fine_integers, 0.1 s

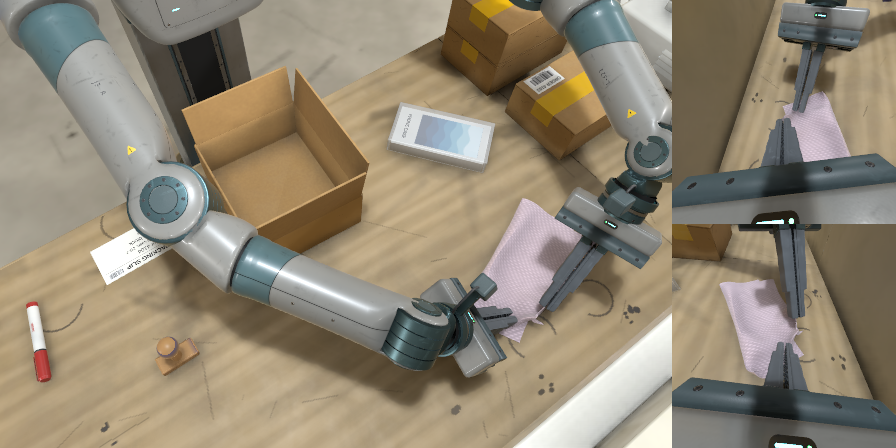R 817 108 19, 13 72 -68, 98 -17 1, 3. L 838 170 56, 18 -59 -79, -96 -28 -1, 2. Camera 885 -258 809, -40 27 -88, 57 82 -1
81679,10797,1920,-19077,-16045,-8350,313,83837,16993,5574,21213,-16051,7375,189

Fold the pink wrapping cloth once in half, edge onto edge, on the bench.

81580,10370,490,-19321,-16152,-8049,658,83416,17783,5886,21321,-16037,7459,248
